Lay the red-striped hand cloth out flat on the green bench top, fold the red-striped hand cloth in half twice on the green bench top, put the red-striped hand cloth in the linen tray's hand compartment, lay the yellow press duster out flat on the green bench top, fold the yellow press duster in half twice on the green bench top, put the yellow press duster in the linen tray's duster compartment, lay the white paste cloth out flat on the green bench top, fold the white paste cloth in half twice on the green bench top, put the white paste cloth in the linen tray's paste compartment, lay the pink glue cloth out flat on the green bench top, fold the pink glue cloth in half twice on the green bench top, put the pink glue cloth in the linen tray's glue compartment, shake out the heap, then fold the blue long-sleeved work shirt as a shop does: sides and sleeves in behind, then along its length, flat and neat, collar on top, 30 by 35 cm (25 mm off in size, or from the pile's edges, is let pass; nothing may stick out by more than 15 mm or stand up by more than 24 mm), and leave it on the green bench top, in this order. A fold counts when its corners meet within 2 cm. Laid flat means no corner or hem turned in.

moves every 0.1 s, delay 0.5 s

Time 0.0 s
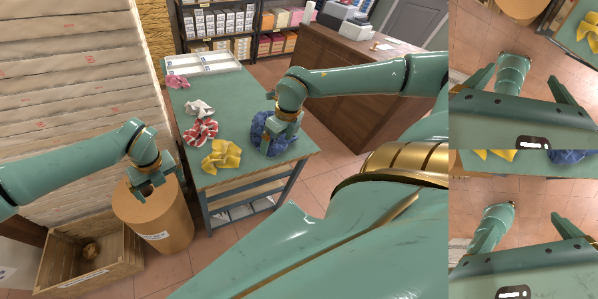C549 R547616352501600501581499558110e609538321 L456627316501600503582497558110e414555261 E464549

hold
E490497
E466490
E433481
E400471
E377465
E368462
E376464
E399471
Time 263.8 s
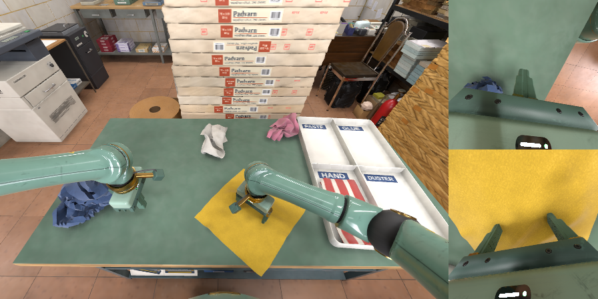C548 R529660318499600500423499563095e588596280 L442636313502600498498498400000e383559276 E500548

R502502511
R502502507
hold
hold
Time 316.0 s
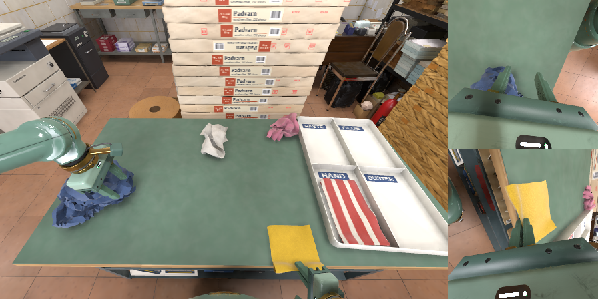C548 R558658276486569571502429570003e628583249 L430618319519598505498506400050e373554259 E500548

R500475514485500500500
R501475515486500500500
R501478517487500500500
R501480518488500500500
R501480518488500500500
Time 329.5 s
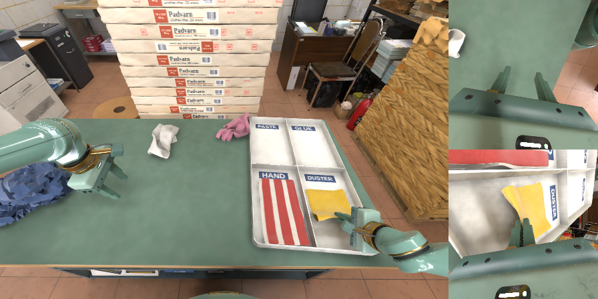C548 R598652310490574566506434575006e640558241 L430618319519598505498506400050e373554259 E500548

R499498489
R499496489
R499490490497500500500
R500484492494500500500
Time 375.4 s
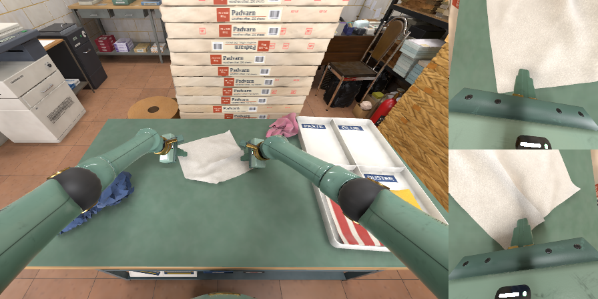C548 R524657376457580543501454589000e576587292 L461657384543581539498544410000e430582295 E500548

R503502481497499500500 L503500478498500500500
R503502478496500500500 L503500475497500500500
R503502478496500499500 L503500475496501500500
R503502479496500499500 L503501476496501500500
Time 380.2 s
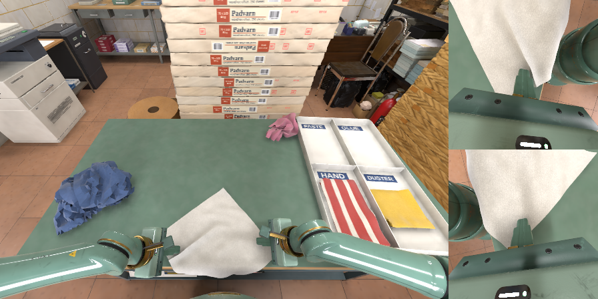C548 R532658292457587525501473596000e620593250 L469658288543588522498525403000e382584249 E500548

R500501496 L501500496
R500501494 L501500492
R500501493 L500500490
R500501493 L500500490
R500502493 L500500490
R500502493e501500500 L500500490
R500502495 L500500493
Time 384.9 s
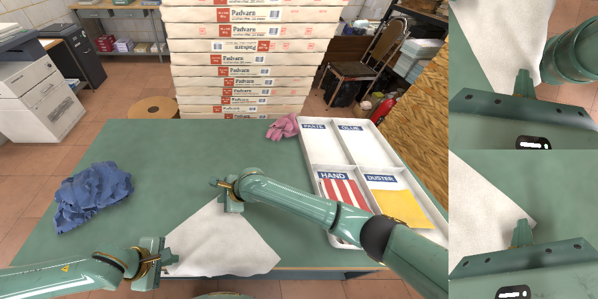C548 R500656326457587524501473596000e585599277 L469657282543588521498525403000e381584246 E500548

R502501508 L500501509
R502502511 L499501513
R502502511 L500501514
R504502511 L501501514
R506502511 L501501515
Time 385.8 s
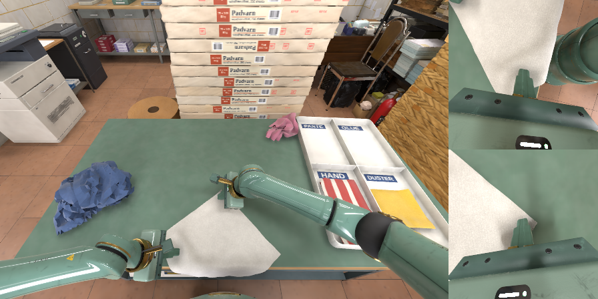C548 R500657331457587524501473596000e584599279 L469657287543588521498525403000e382584248 E500548

R507502511 L501500516
R508503511 L501500516
R507502511 L502500516e504498512
R507502511 L502500515
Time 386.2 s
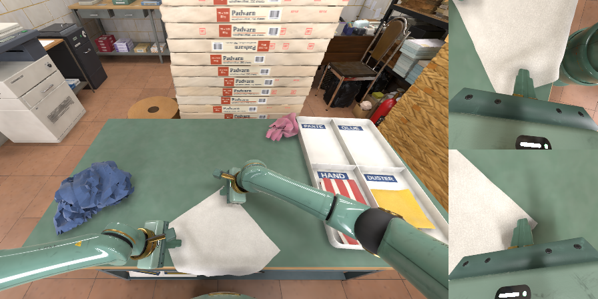C548 R502657335457587524501473596000e584597281 L469657294543588521498525403000e383584252 E500548

R507502512 L502500515
R507502511 L501500515
R507502511 L500500515
R507502511 L501500516
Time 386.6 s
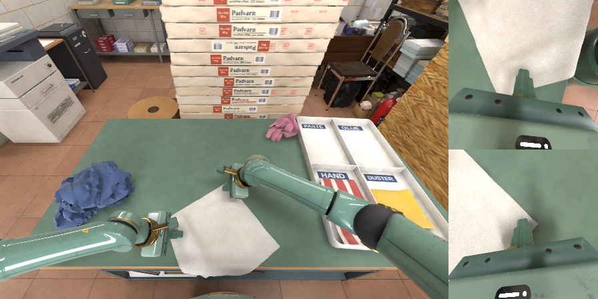C548 R505657340457587524501473596000e584596283 L470658301543588521498525403000e385584257 E500548

R510502509 L503500516
R513502505 L504500517
R515502504 L505500516
R515502503 L505500516500500500500
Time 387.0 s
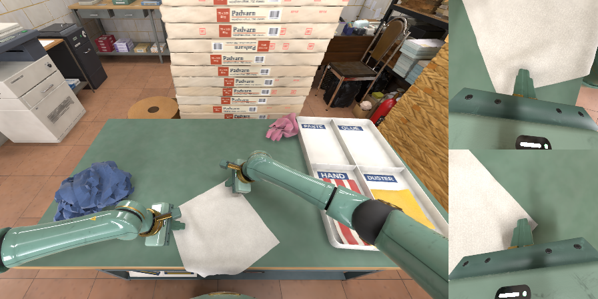C548 R508657345457587524501473596000e583594284 L470658307543588521498525403000e387584261 E500548

R515501503 L505500516
R515501503 L505500516
R515501504 L505501516
R514501503 L505501515
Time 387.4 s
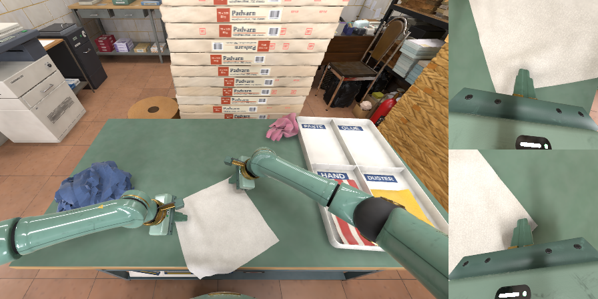C548 R511657347457587525501473596000e584594285 L471658313543588521498524403000e389585264 E500548

R514501503 L504501516
R514501503 L504501517
R513501502 L503501517
R511501500 L503501516
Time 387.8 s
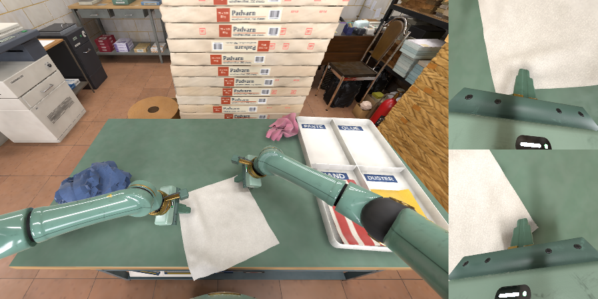C548 R518657349457587525501473596000e588593284 L474658321543588521498524403000e393585269 E500548

R510501499 L503501516
R510501499 L504501516
R510501499 L504500516
R510501499 L504500515
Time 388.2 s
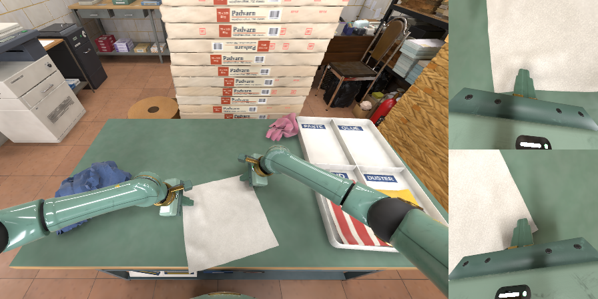C548 R522657350457587525501473596000e590592283 L475658327543588521498524403000e396585272 E500548

R511501499 L505501516
R510501500 L505501514
R506501500 L503501509
R503501500
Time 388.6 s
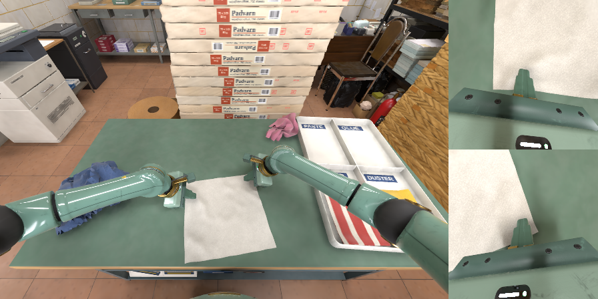C548 R526657350457587525501473596000e593592283 L477658334543588521498524403000e400585276 E500548

hold
hold
R501501496 L499501497
R501501492 L499501494
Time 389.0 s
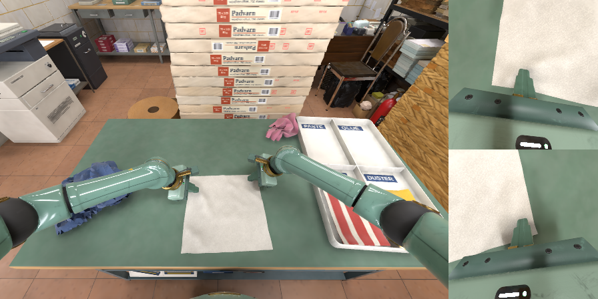C548 R530657350457587525501473596000e595591282 L479658340543588521498524403000e404586280 E500548

R501501490 L499501492
R500502491 L499501492
R500502491 L499501492
R500502490 L499501492
R501502493
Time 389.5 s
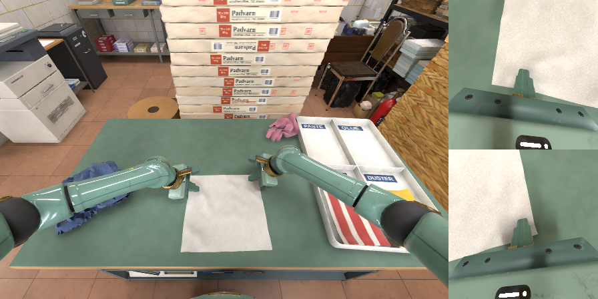C548 R530657349457587525501473596000e596591280 L479658340543588521498524403000e404586280 E500548

hold
hold
R503495499499500499514 L499493499500500500514
R504487498500500499510 L497484500500500500510
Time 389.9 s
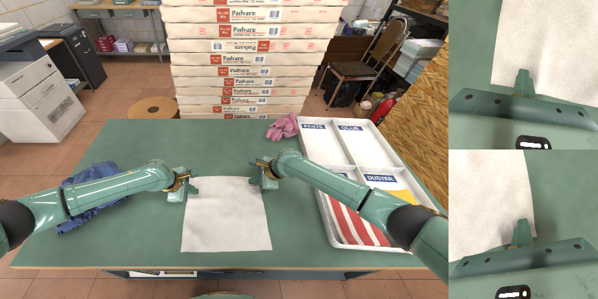C548 R530657346457587525501473596000e598592279 L478658337543588521498525403000e403586279 E500548

R504480500 L497479501
R504480499500500500507 L497481500500500500507
R505485490501500501500 L496485492501500499500
R506490479503500501507 L495489482503501499507
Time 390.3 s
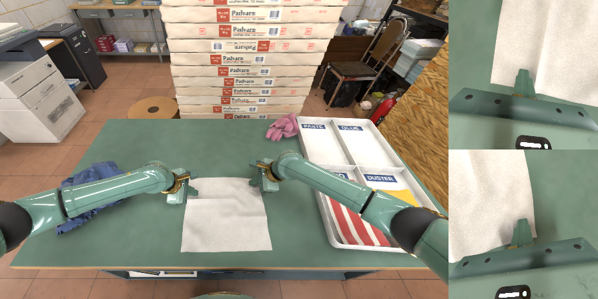C548 R530657345457587525501473596000e599592278 L478657336543588521498525403000e402585278 E500548

R505492472504500501500 L495492476504501499500
R505491472504499501507 L495493476505500499508
R505492473504499501500 L494494477504500499500
R505493473504499501507 L494493478504500499507
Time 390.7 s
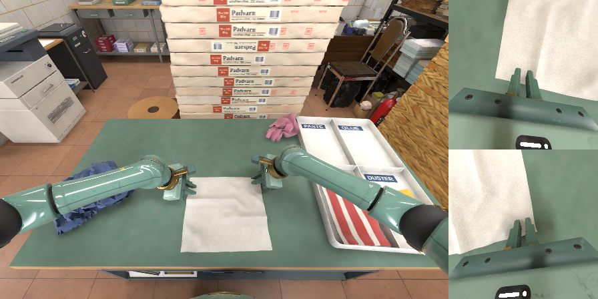C548 R532650344457587525501473596017e604589277 L477650336543587522498525403017e398582277 E500548

R506493473504500501500 L495493478504501499500
R507493474504500501507 L496493477504501499507
R506494474505499501500 L496493477504500499500
R505494474505499501508 L496493478505500499507
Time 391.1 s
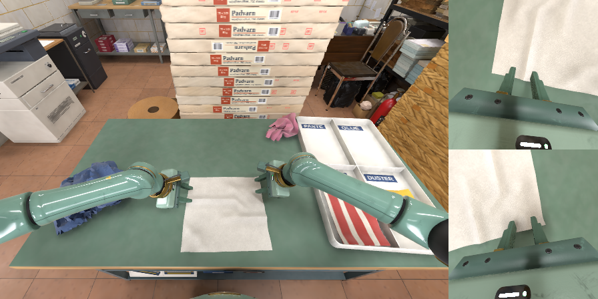C548 R534647334456585529501468595031e611588271 L475646328544586526498530405032e392581272 E500548

R505493474504500501500 L495494477505501499500
R506493474504500501507 L495494476504501499507
R506494473504499501500 L495494477504500499500
R505495473504499501506 L495494478504500499506
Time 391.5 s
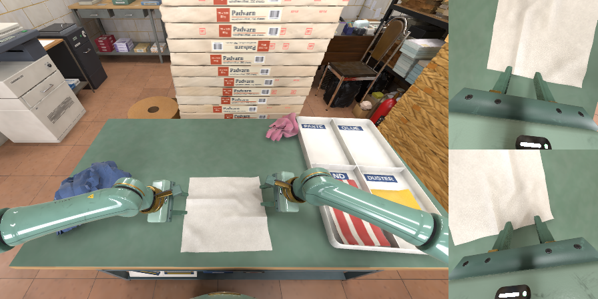C548 R538643322455582535501461592045e621587260 L472643317546583532498537407046e385580262 E500548

R501498474506500501500 L498499478506501499500
R497503474507499501506 L502504477507501499506
R496505472508499501500 L504506477508500499500
R496505472508499501506 L504505477508500499506
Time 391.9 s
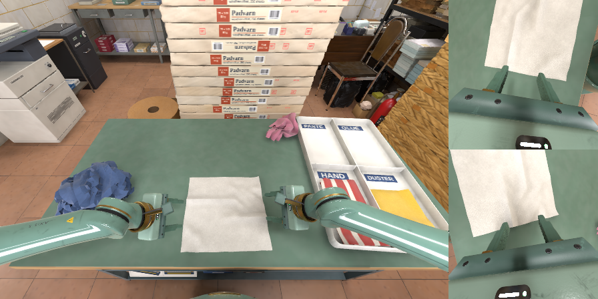C548 R540641312454579540501455590060e625585253 L471640308547580536497542409060e381579256 E500548

R497505472508500501500 L505505477508501499500
R497505472508500501506 L505505477508501499506
R497506472508499501500 L505505477508500499500
R497506473508499501506 L506505478508500499506
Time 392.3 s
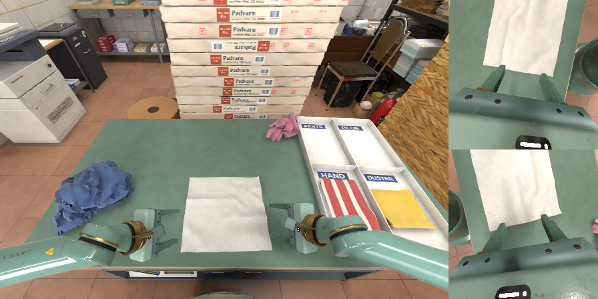C548 R540640301453575546501448586072e629583243 L470640299548577542497550413072e378579248 E500548

R497506473508500501500 L506505478508501500500
R497505475508500501500 L505504479508501500500e504505483
R498503484 L503503486
L501501495
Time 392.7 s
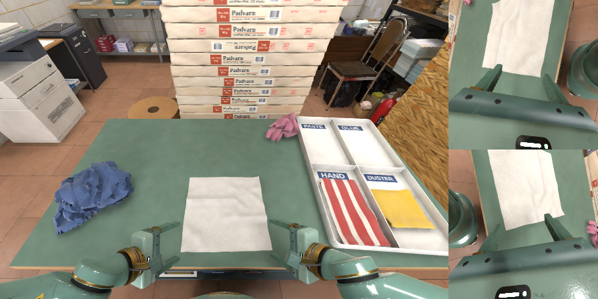C548 R539643289451568554501438579084e629585231 L472642289550570551498560420084e379582238 E500548

hold
hold
R500500499
hold
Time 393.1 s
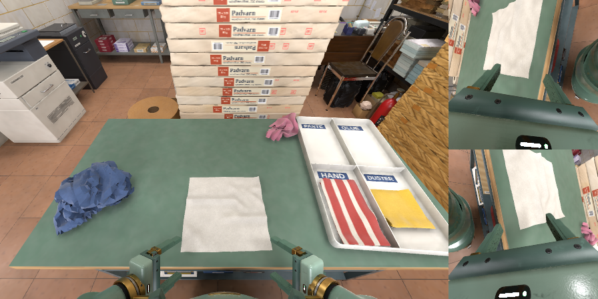C548 R538645277450561561501430571090e628585218 L474644280551564558497569427090e380585229 E500548

R500505501500500500505 L501504501500500500505
R499513504 L502513502
R499519506500500500504 L503520503500500500510
R498521506 L503522503
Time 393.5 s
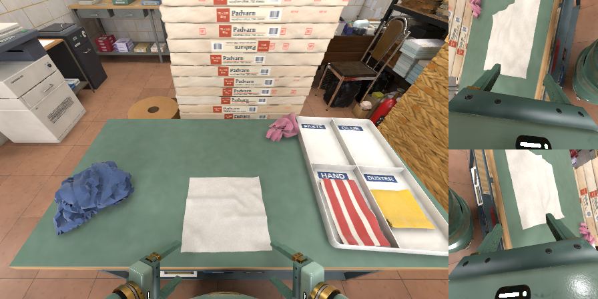C548 R537646276450560562501429570090e627586216 L474644278551563559498569428090e381586228 E500548

R498522505500500499505 L503521503500500500505
R498522505 L503521503
R498521505500500500505 L503522503500500500505
R498521505 L503522503
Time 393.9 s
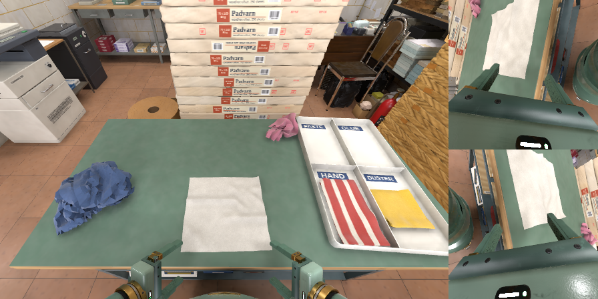C548 R537649277450560562502429570099e625588216 L475648279551563559498569428100e382588228 E500548

R499519504 L503519502
R500515502 L502514502
R501512501 L501511502
R501511501 L499511502
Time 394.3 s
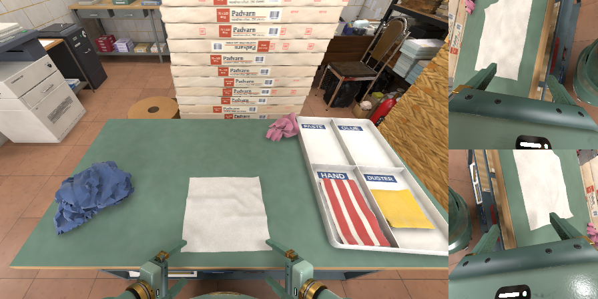C548 R536659279450560562501429570109e621593216 L476657280551563559498570428110e387593228 E500548

R500507500500500500495 L499508501500500500495
R500502497 L500503498
R500501493499500500493 L500501494499500500495
R500500492 L500499494
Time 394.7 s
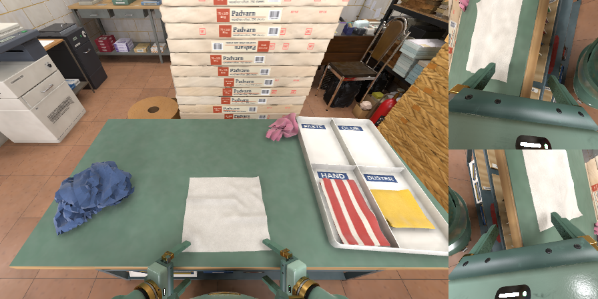C548 R536666281450560562501429570109e618596216 L477664281551562559498570428110e389596227 E500548

R500501492498500500494 L499500494499500500494
R500500493 L499500494
R500501492498500499494 L499500494498500500494e497498502
R500500493 L499499494
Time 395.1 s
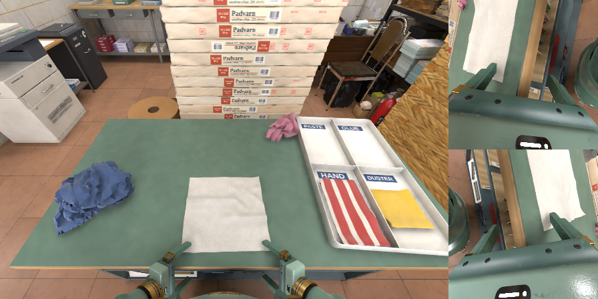C548 R536668281450559563501428569100e616597214 L477667282551562560498571429101e391597227 E500548

R500499494 L499498495
R500494496 L499493497499500501500
R499489498 L499488499
R499487499 L499487500
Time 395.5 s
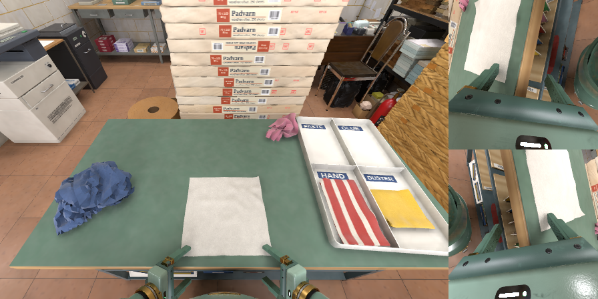C548 R536667278449559563502428569090e616596212 L477666280551561560498571430091e390596226 E500548

R499490500 L500490500
L500494500
hold
R500499500
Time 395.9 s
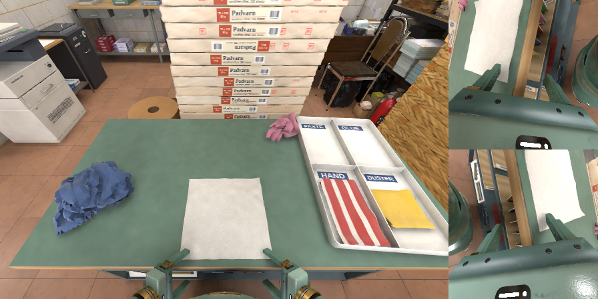C548 R536666276450560562501428570089e617595212 L477664278551562559498570428090e389595226 E500548

hold
hold
hold
hold
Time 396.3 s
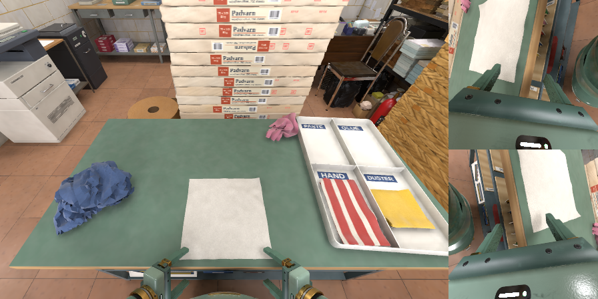C548 R535662276450561562501429570089e619594213 L477660278551563559498570428090e387594226 E500548

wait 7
R500503501 L500504501500500500503
R500507501 L501507502
R501508502 L501508503500500500495
R501508502 L500508503500500500493
R501508502 L500508502
R501508502500500500492 L500507501500500500494
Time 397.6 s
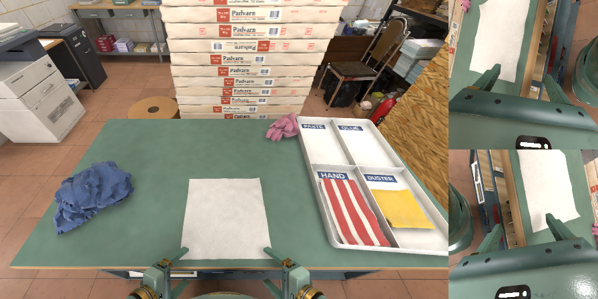C548 R535662276450561562501429570089e619594213 L477660278551563559498570428091e387594226 E500548

R500504498 L500503498
R500502492499500500491e501499498 L500501494499500500492
R500501491 L500500492
R501502490498500500492 L500501490498500500492
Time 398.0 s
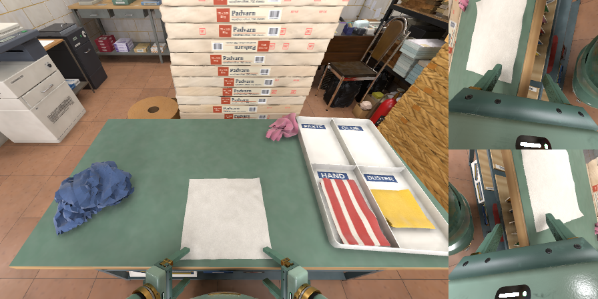C548 R536665277450561562501429570089e618595213 L477664279551563559498570428086e389595226 E500548

R501501490 L500500491
R501502490498500499491 L500501490498500500492
R500501491 L499500491
R500502490497500500491 L499502491498500501492
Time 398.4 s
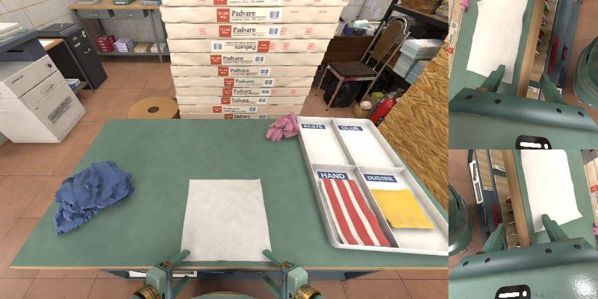C548 R536665277450559563501427569075e617596212 L477664279551562560498571429073e389596226 E500548

R501500490 L499501491
R501501489 L499501490
R501497492 L499497492
R500493496 L500493497
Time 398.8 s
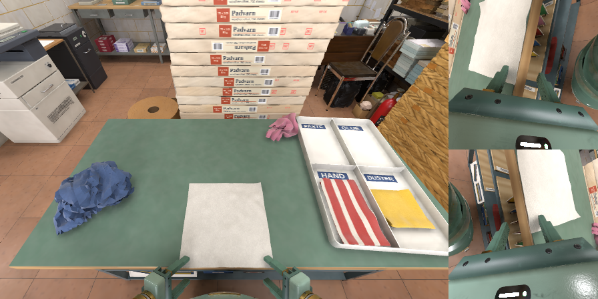C548 R536664274450559563501427568061e617594209 L477663276551561560498571429060e389595224 E500548

R500493505 L501493505
R500495511 L501496511
R500498515 L500498515
R500499514 L500498514
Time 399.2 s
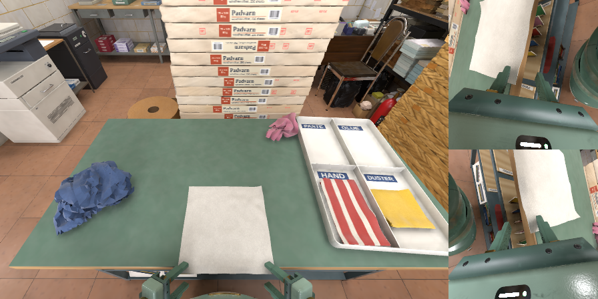C548 R536663270449559563501428569052e618593207 L477662273551562560498570429052e388594222 E500548

R500499508 L500498509
R500499503
hold
hold
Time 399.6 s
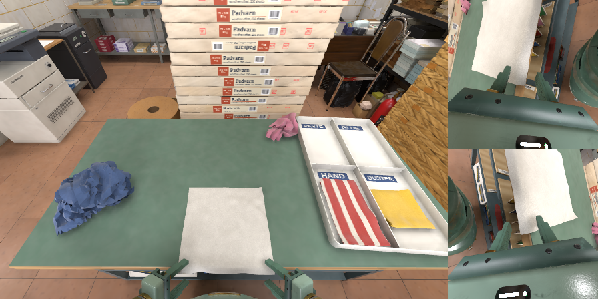C548 R536661273450560562501429570052e619592210 L477660275551563559498570428052e387594223 E500548

hold
hold
hold
R500501500
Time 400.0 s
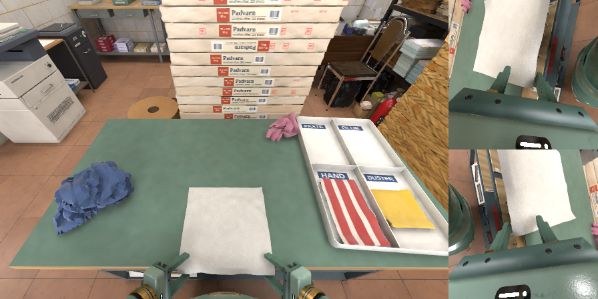C548 R536660276449560562501429570052e620593213 L477659278551563559498569428052e387594226 E500548

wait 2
L500500500
hold
R500498499500500500494 L500499499500500500494
R500495497 L500496497e498497502
R500494495500500500492 L499494495500500500493
R499494495 L500493495
R499494496500500500492 L500494495500500500491
